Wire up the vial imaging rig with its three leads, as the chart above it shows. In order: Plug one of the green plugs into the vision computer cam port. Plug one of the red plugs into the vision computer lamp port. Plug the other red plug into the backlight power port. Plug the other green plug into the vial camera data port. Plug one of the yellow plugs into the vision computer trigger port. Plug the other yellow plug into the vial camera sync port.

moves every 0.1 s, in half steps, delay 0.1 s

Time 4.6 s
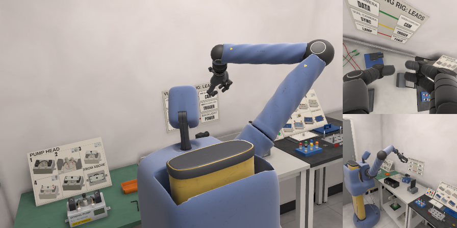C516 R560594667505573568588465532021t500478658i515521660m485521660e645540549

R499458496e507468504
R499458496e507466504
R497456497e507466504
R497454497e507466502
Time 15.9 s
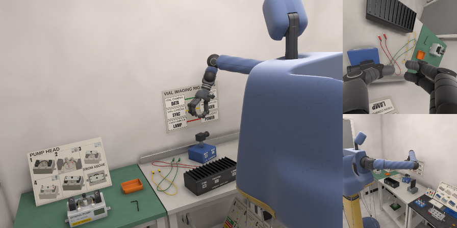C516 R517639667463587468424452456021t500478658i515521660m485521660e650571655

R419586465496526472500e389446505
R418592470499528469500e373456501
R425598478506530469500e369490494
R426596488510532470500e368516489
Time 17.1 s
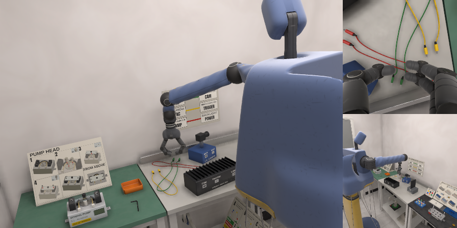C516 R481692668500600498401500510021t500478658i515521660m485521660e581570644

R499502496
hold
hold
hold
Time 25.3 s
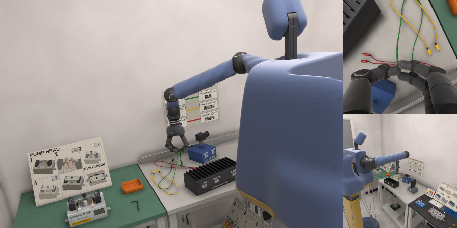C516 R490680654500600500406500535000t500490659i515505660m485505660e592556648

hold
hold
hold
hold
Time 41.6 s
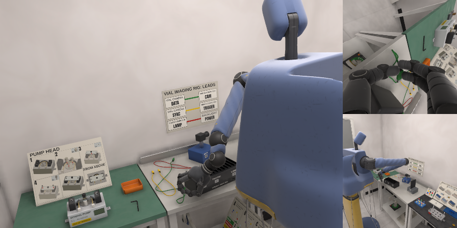C516 R495699568432571517429430504000t500488657i515504660m485515662e597582649

R578498469500452500500e612486526
R588500479498444499500e630474525
R597500490496436499500e644452523
R596502507492438500500
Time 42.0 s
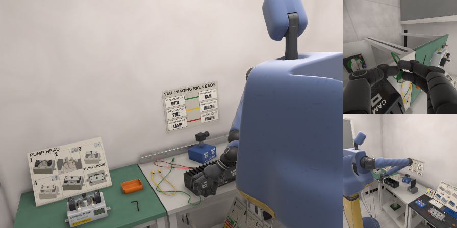C516 R514699563431572490432431476000t500488657i515500657m485515662e621576654

R580510523490450503500e643474506
R553514532494466502500e630510497
R527516534e603528495
R509512522e559524495
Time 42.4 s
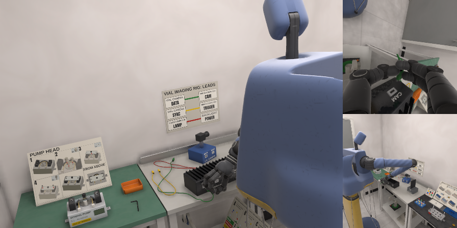C516 R526702569435570470440429463000t500489657i515500657m485515662e646577655

R501506510
hold
R499498496499500498500
hold
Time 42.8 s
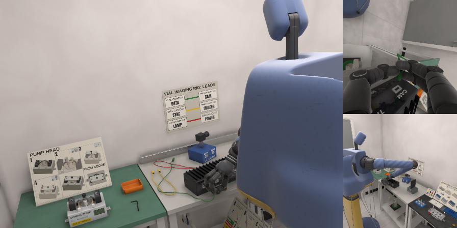C516 R526703570436570470440429463000t500489657i515500657m485515662e648578654

hold
R500498500501498502500
R500500508503494510500e544524493
R499502517506492515500e572542489
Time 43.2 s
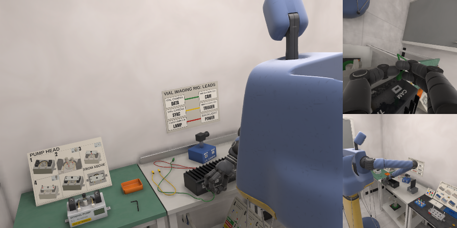C516 R526703571434568469443427461000t500489657i515500657m485515662e651579654

R500502521506492513500e569542486
R497500520505494509500e549530488
R492500515502498506500e531522491
R491500513e523516493
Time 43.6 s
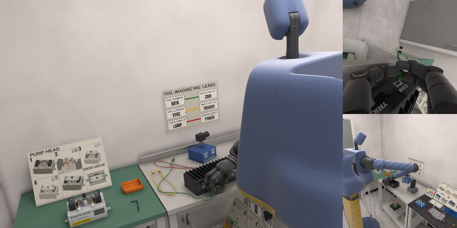C516 R525703575431565469449425457000t500489657i515500657m485515662e661586652

R494498508e512506497
Re506502498
hold
hold
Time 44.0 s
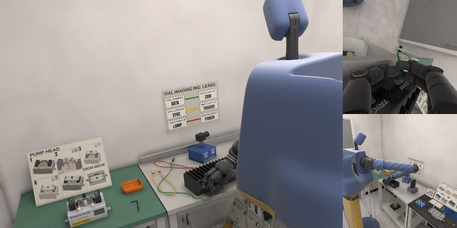C516 R525703576431565468449425457000t500489657i515500657m485515662e662587652

R497498503e512506497
R495498506e517512495
Re515510496
hold
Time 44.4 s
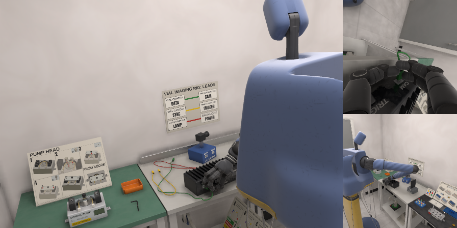C516 R524703577431565468450425457000t500489657i515500657m485515662e664589651

hold
R491498513e517510495
R488498522e524520491
Re517514493
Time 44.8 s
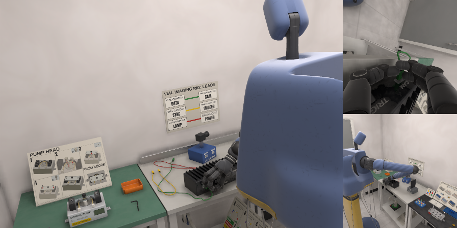C516 R524703578431565468450425457000t500489657i515500657m485516663e666592650

R494498508
R499498498t500510494i500494497m500483490
R503498495
R504498493
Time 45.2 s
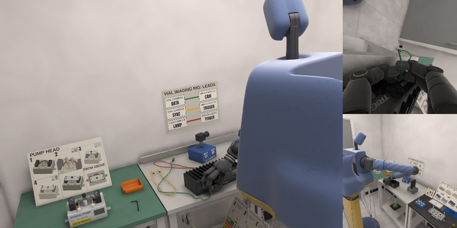C516 R523703579431565469450425457000t500489657i515499657m485516663e667592650

hold
hold
R503498495t500505497i500497498m500491495
Rt500500499i500499500m500499500
R501498496t500498500i500502500m500502500
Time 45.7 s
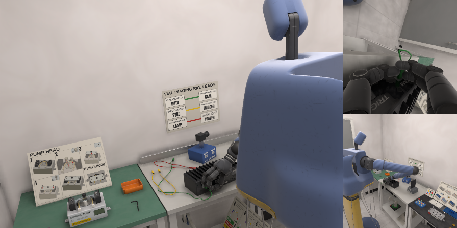C516 R523703579431565469449425457000t500488657i515500657m485516663e667593650

Rt500497500i500503500m500503500
Rt500496500i500504500m500505500
Rt500492501i500511500m500507499
R499498498t500490501i500517501m500507498
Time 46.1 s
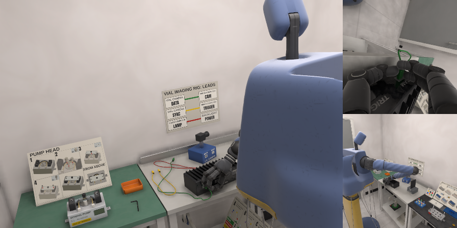C516 R524703579431565469449425457006t500484657i515504657m485521663e667593650

R503496497t500492501i500517502m500503498
R518486497i500512503
R533470499502500501500t500500501i500505502m500497499
R533444507510506507500
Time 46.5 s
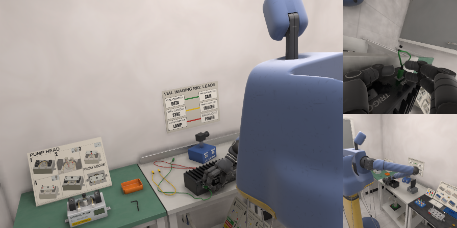C516 R528699579430565470450425456022t500477658i515521660m485523661e672591649

R522420517520512513500e574474481
R498402530528520519500e561478482
R473398543533526520500
R455416561532530516500
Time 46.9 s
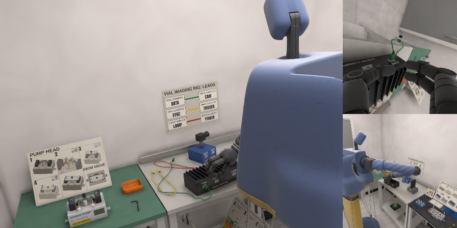C516 R527681586420560491452428449021t500478659i515521660m485521660e683587646

R443440575527532513500e481510506
R434472588519534507500e454514513
R430498595513534500500e435512519
R429516598504534493500e414492525
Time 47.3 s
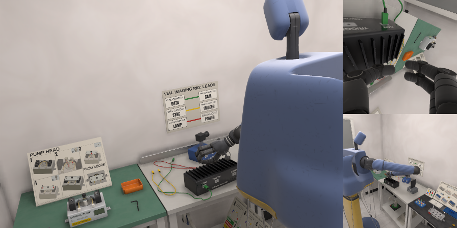C516 R515674605419556518443433452021t500478659i515521660m485521660e673588649

R428522596498532486500e394468529
R433522586492528479500e385450527
R441520576486526475500e380438525
R443518575481526470500e372436519
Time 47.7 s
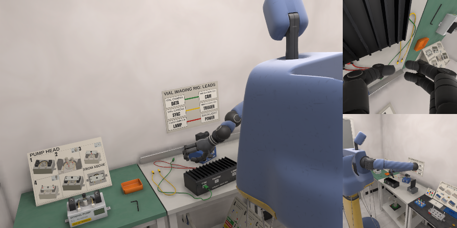C516 R501680624431566529427439468021t500478659i515521660m485521660e651579654

R442520579477526463500e358434512
R441522584473526456500e348442501
R441520584469524451500
R444522579467524451500e343468483
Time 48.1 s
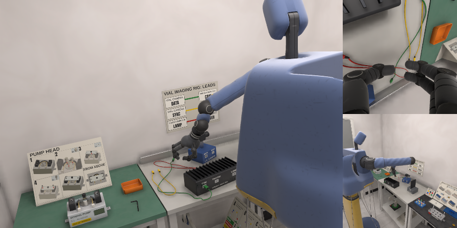C516 R488686644462590522408462495021t500478659i515521660m485521660e622568655

R449516569468522453500e347478474
R455514559471518458500e355492467
R457516554474516462500
R459522554480516466500
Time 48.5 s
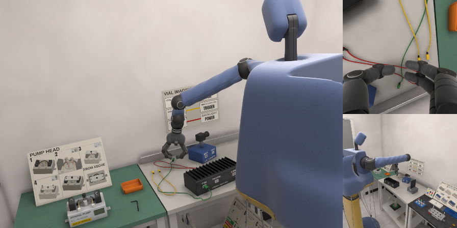C516 R480691657491599504401490512021t500478659i515521660m485521660e593566649

R465532544486514475500
R480536523494508487500
R493530504
R501516498
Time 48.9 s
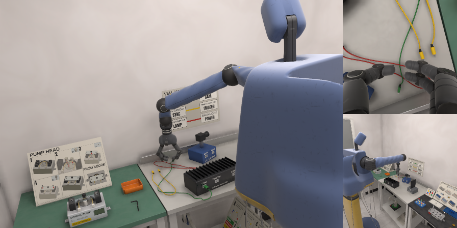C516 R476698662500600499402500518021t500478659i515521660m485521660e577572643

hold
hold
hold
hold
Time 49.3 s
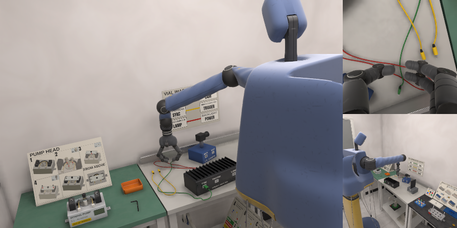C516 R476698662499600500402499517021t500478659i515521660m485521660e577572642

R497514490499506498500
R496530485499512498500
R494544481500514500500e478536490
R495542483500512500500
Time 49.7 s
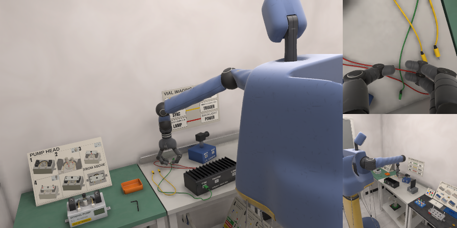C516 R475704659500600499403500524021t500478659i515521660m485521660e574576641

R496538487502508499500
R499534490502506499500
R498524494
R501520496
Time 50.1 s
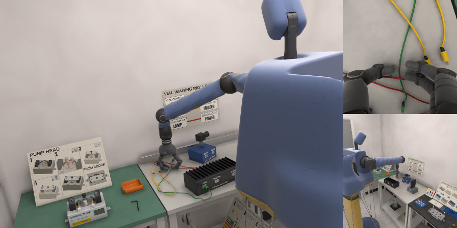C516 R475712658501600500404501529021t500478659i515521660m485521660e573582640

R499510498
hold
Rt500499500
Rt500504500i500496500m500496500
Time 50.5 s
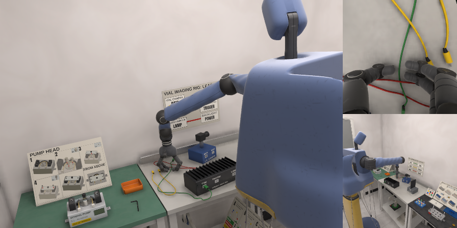C516 R475713658500600500404500529020t500478658i515520660m485521660e572583639

Rt500505500m500495500
Ri500496500
R501502498t500503501i500496501m500496501
Rt500502501i500496501m500496501
Rt500503501i500496501m500496501
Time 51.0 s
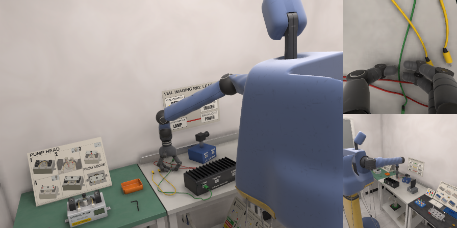C516 R475713658500600500404500529010t500483658i515515659m485515660e572583639

Rt500503500i500496500m500495500
Rt500504500i500496500m500495500
Rt500504500i500496500m500495500
Ri500496501m500496501
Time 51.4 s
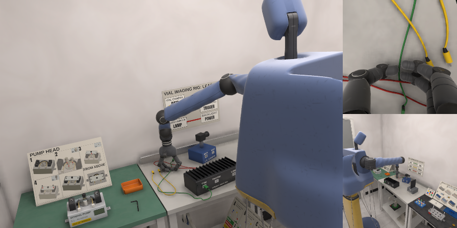C516 R475713658500600500404500529001t500487658i515511659m485510659e572583639

R501502498t500503501i500496501m500497501
Rt500503501i500496501m500496501
Rt500504500i500496500m500495500
Rt500504500i500495500
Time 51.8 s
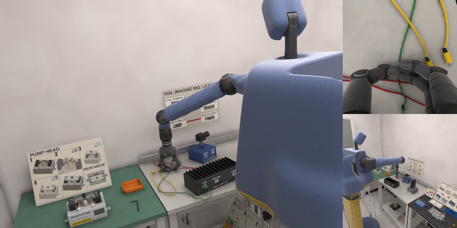C516 R475713658500600500404500529000t500490659i515507660m485506660e572583639

Rt500502499i500498499m500498499
Rt500505496i500496497m500496497
Rt500509495i500493496m500493496
Rt500509495m500493496
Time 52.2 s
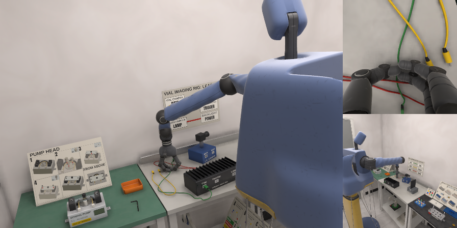C516 R475713658500600500404500529000t500491658i515505659m485505660e572583639

Rt500509495
hold
hold
R504486499
R504466499
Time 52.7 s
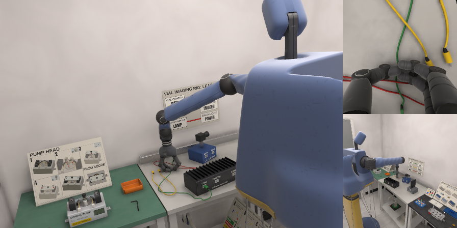C516 R475713658500600500404500529000t500491658i515505660m485505660e573582640

R506450498i500493496m500493496
R508442493500502500500e509468508
R514442490500506500500e515470510
R517440487500510500500e518468511
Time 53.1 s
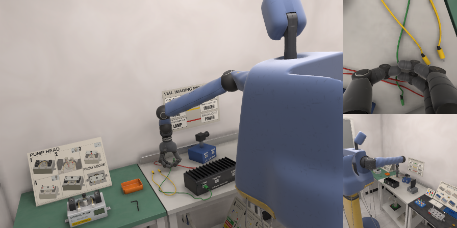C516 R476703658500600500405500530000t500491658i515505660m485505660e577575642

R522442483498514499500
R522442481498516499500
R525444478500516500500
R526444476500516500500
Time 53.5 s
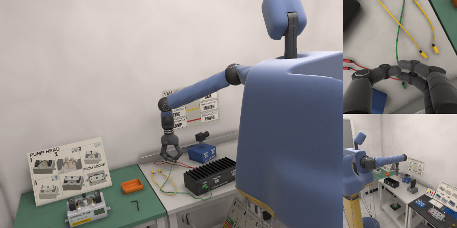C516 R482690654500600500409500541000t500491658i515505660m485505660e585569646

R525442478499516498500e516432504
R523446479499516498500e503416497
R517452480499514498500e508436498
R514466485498510499500
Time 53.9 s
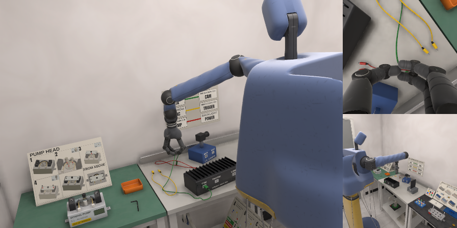C516 R486680650500600501413499550000t500491658i515505660m485505660e589555647

R508482493
hold
R499498496
hold
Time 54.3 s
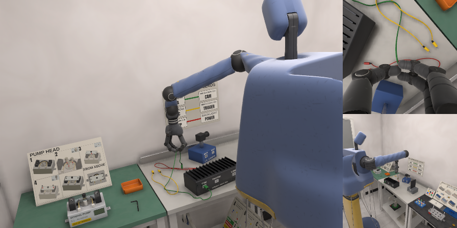C516 R488677649500600500415500553000t500491658i515505660m485505660e590553647

hold
hold
R499496496
hold
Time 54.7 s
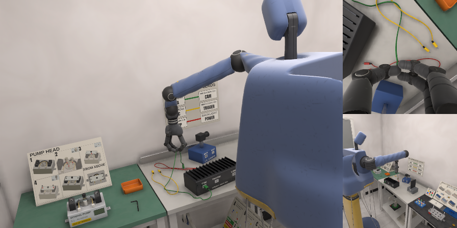C516 R488677649500600500415501553000t500491658i515505660m485505660e590553647

hold
hold
hold
hold
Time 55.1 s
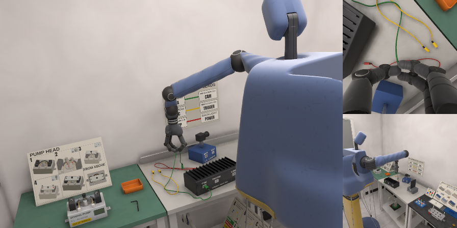C516 R488677649500600500415501553000t500491658i515505660m485505660e589553647

R501480496
R502466493500504500500
R511472480500516500500
R521492465502526499500
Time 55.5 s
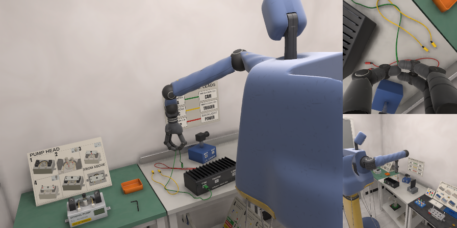C516 R489672647500600500418500557000t500491658i515505660m485505660e591551647

R522510462502528499500
R517518466500524500500e510520505
R501528468500516500500e496520501
R485534469
